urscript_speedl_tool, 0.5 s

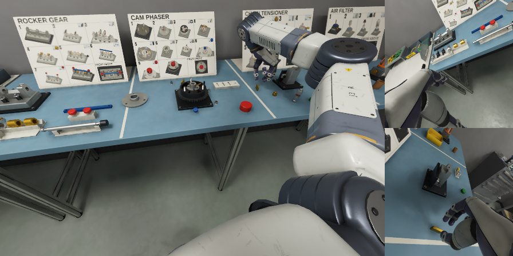R 315 322 634, 0 100 0, 98 0 -19, 18, tips 15 30 124, 24 63 125, 6 64 125, -10 40 66, -21 39 60. L -522 220 17, 0 100 0, 51 0 -86, 96, tips 15 12 123, 21 -106 124, 4 -106 125, -13 -107 122, -28 -104 102. Base. Head -31 46. Camera 384, 0 72 70, 100 0 0

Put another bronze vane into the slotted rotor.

speedl(in_tool([0.006, 0.002, 0.069, 0.00, 0.00, -0.24]), a=5) # right
rq_move(207) # right
set_thumb([0.000, 0.000, 0.000]) # right
set_index([0.000, 0.000, 0.000]) # right
set_middle([0.000, 0.000, 0.000]) # right
set_ring([0.000, 0.000, 0.000]) # right
set_little([0.000, 0.000, 0.000]) # right
speedl(in_tool([0.000, 0.000, 0.000, 0.00, 0.00, 0.00]), a=5) # left
rq_move(0) # left
set_thumb([0.000, 0.000, 0.000]) # left
set_index([0.000, 0.000, 0.000]) # left
set_middle([0.000, 0.000, 0.000]) # left
set_ring([0.000, 0.000, 0.000]) # left
set_little([0.000, 0.000, 0.000]) # left
set_base([0.000, 0.000, 0.000])
set_head([0.00, 0.00])
